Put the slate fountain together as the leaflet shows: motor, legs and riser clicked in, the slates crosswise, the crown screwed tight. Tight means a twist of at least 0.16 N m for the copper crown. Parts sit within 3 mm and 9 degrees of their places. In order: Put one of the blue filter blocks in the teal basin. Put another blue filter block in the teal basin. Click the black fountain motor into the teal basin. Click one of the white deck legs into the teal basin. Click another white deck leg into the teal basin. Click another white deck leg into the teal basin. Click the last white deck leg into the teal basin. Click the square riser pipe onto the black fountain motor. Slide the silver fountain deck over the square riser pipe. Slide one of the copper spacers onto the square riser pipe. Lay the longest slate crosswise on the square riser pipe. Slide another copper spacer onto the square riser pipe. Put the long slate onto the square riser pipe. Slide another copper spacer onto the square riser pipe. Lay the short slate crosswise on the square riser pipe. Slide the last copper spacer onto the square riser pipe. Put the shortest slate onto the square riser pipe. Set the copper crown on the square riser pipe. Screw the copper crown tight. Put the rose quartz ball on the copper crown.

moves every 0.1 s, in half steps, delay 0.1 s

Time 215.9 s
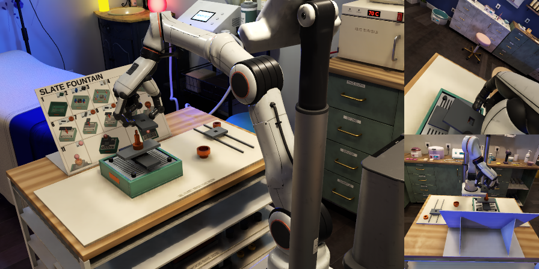C525 R446632562510599504418511444027t523533656i524598656m509564589r485561579l469559572e525581503

R480524494498482499500
R492516498
R499504497
hold
hold
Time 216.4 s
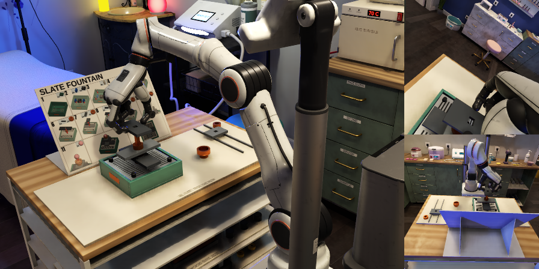C525 R443636562511599504423511437027t523533656i524598656m509564589r485561579l469559572e522583505

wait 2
R503496499
R504496500
hold
Rt502519493i502485495
hold
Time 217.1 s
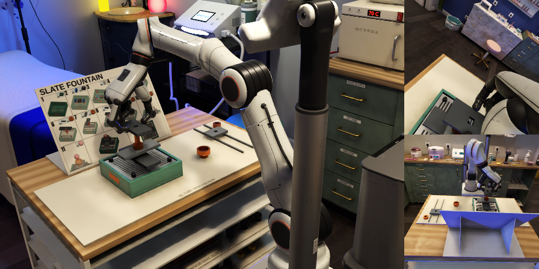C525 R443635562511599504423510437027t523533656i524598656m509564589r485561579l469559572e522583505

hold
R503514499501498498500
R504528497502496496500
R501522498
R501504498501500498500
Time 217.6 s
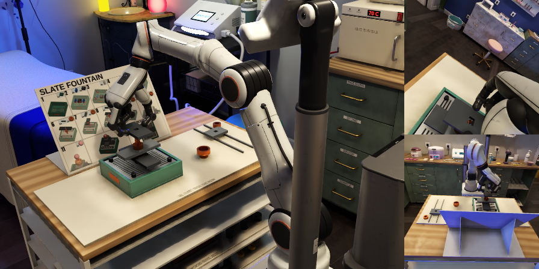C525 R443639562512599504424512436027t523533656i524599656m509564589r485561579l469559572e522583505

hold
hold
R504498502499500502500
R503500504497500501500
R504504502
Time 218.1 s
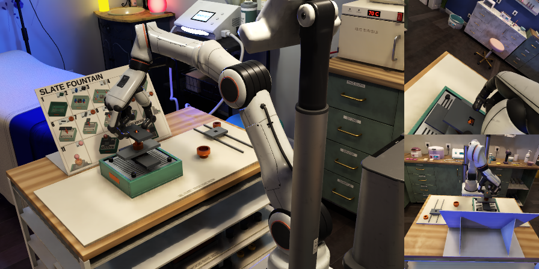C525 R443640562513599504424512436027t523533656i524599656m509564589r485561579l469559572e522583505

R503508499
R503506499
hold
hold
R503512499
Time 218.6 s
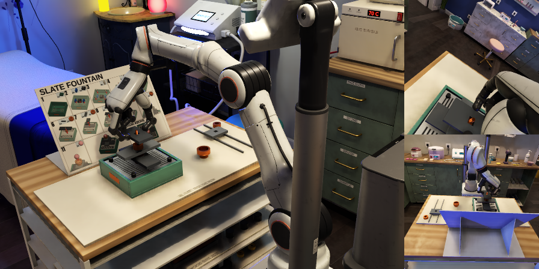C525 R443642562513599503424512436027t523533656i524599656m509564589r485561579l469559572e521584506

R503528499499498502500
R502530501
R502522501
R503510499
hold
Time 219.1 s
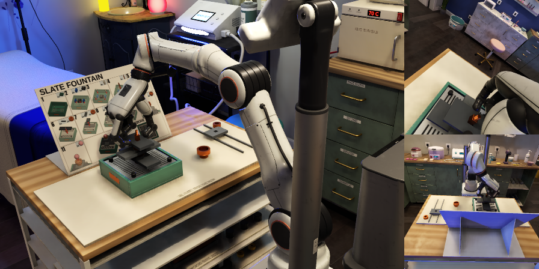C525 R443648562512599503425511435027t524533656i524599656m509564589r485561579l469559572e522583506

hold
Rt502514495i502489497
Rt500505498i500496499
Rt500499501i500501500l500500501
Rt499499503l500500501
Rt500498505i500502500l501500500
Rt499497506i499502502l501500500
Rt500495510i498507512m500499502r500499502l501499501
